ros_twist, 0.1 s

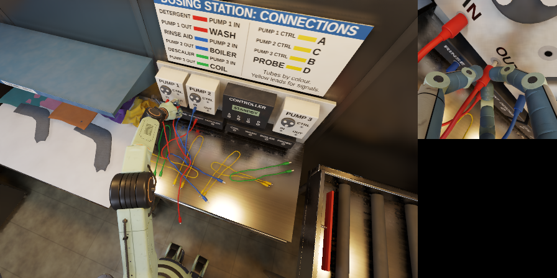R 727 275 1087, 78 2 -63, 29 -90 32, 12, tips 0 -15 146, 10 5 145, -14 8 147. Base. Camera 199 -141 1909, 44 20 -88, 38 -93 -2

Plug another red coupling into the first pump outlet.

twist: {linear: {x: 0.020, y: -0.001, z: -0.006}, angular: {x: 0.00, y: 0.00, z: 0.00}}
gripper: {position: 0.000}
thumb: {thumb_x: 0.000, thumb_y: 0.000, thumb_z: 0.000}
index: {index_x: 0.000, index_y: 0.000, index_z: 0.000}
middle: {middle_x: 0.000, middle_y: 0.000, middle_z: 0.000}
cmd_vel: {linear: {x: 0.000, y: 0.000}, angular: {z: 0.00}}
